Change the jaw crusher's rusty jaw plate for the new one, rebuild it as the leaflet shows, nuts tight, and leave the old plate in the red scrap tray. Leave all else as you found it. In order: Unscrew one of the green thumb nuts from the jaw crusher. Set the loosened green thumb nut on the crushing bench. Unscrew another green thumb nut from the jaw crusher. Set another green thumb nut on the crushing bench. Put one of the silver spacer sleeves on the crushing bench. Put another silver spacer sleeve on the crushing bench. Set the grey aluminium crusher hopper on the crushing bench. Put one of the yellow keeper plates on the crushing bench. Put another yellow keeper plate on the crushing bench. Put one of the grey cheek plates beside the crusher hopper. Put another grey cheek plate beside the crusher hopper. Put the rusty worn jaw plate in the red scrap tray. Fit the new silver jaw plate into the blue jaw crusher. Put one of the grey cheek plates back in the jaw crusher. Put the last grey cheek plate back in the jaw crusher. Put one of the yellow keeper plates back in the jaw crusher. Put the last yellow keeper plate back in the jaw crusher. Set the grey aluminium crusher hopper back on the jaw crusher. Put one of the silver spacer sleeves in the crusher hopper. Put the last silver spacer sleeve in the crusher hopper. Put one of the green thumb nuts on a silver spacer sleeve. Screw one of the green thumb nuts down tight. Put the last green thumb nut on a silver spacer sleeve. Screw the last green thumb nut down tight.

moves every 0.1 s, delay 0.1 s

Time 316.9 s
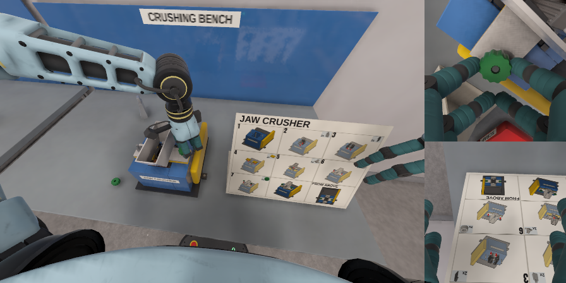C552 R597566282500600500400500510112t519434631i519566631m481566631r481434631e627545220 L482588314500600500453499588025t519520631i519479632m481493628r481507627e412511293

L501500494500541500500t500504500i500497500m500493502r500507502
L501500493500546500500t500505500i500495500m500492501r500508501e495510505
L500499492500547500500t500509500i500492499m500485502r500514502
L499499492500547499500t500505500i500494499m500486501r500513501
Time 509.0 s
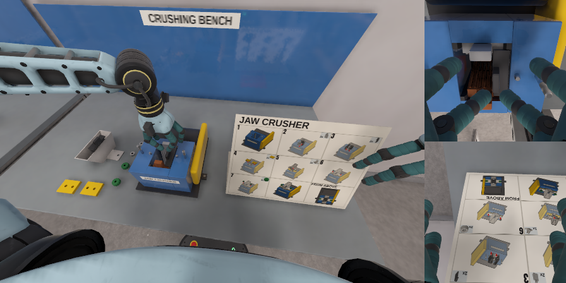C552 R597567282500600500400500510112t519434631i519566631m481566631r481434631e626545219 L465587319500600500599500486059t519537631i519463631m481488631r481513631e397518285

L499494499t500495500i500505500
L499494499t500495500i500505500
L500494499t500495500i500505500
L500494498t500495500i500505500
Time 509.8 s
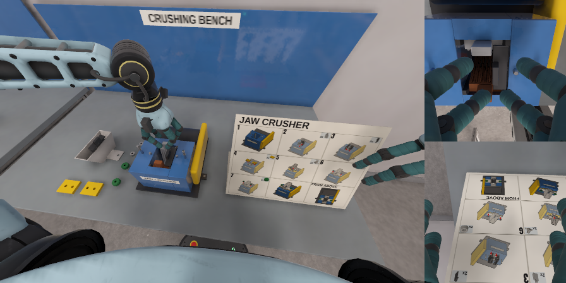C552 R597567282500600500400500510112t519434631i519566631m481566631r481434631e626545219 L465583318500600500599500486037t519526631i519473631m481488631r481513631e397517284

L499495499t500495500i500505500
L499495499t500495500i500505500
L499496499t500494500i500505500
Lt500495500i500505500
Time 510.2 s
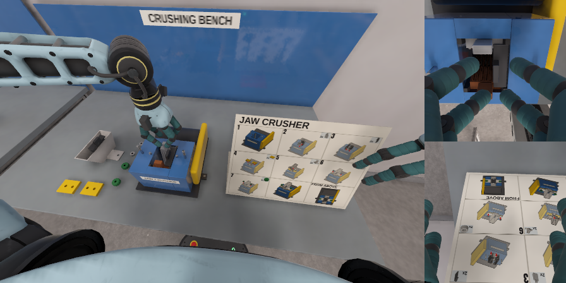C552 R597567282500600500400500510112t519434631i519566631m481566631r481434631e626545219 L464582319500600500599500486025t519519631i519479631m481488631r481513631e397516284

Lt500495500i500505500
Lt500495500i500505500
Lt500495500i500505500
Lt500494500i500505500
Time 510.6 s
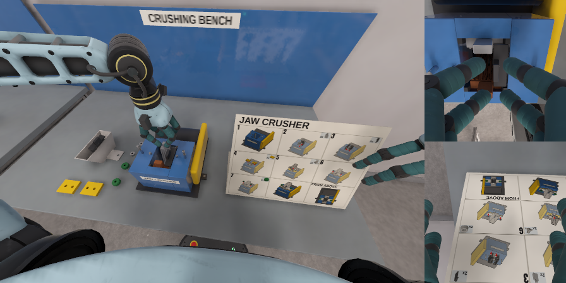C552 R597567282500600500400500510112t519434631i519566631m481566631r481434631e626545219 L464582318500600500599500486013t519513631i519484631m481488631r481513631e397516284

Lt500494500i500505500
Lt500494500i500505500
Lt500503500i500497500m500496500r500503500
L499500498498500500500t500509500i500495500m500495500r500504500
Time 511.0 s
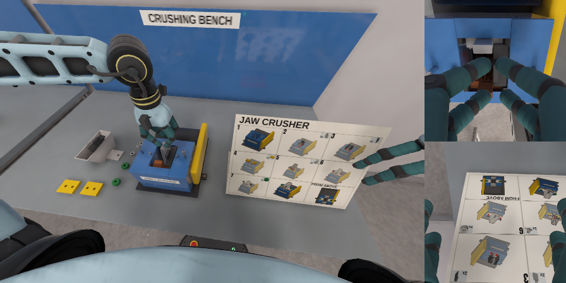C552 R597567282500600500400500510112t519434631i519566631m481566631r481434631e626545219 L464582318500600500599500486003t519507631i519489631m481487631r481513631e397516284

L499500497496500500500
L499501495493500501500i500497500
L499501494491500501500
L499501492489500501500
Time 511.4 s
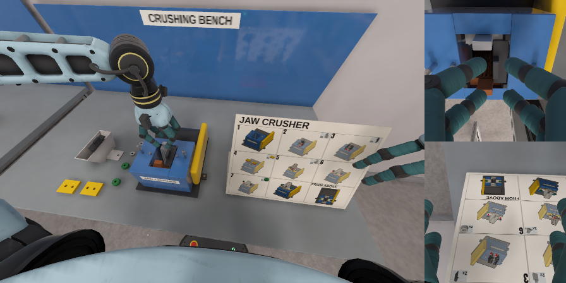C552 R597567282500600500400500510112t519434631i519566631m481566631r481434631e626545219 L464582317499600493599500486017t519516631i519484631m481483631r481516631e398516285

L498501491487500501500e505505509
L498501491486500502500
L498501492486500502500
L498501492486500502500
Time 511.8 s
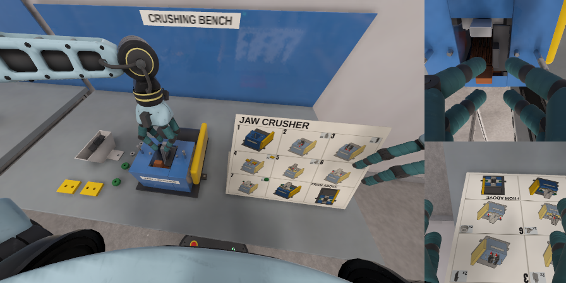C552 R597567282500600500400500510112t519434631i519566631m481566631r481434631e626545219 L464582314497598478599500486017t519517631i519484631m481483631r481516632e400517288

L498501492486500502500
L498503492486500502500
L498506493486500502500
L498510495488500501500
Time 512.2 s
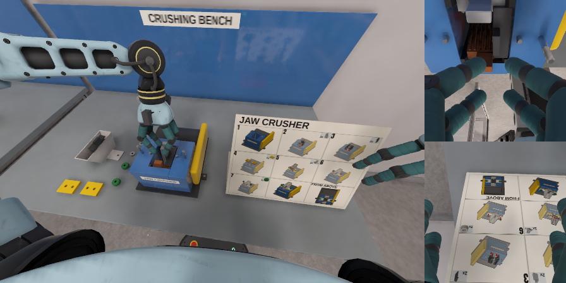C552 R597567282500600500400500510112t519434631i519566631m481566631r481434631e626545219 L463583312495593463599500486017t519517631i519484631m481483631r481516632e403519291

L499514497490500501500
L499513498492500501500
L498510499
L498506499497500500500
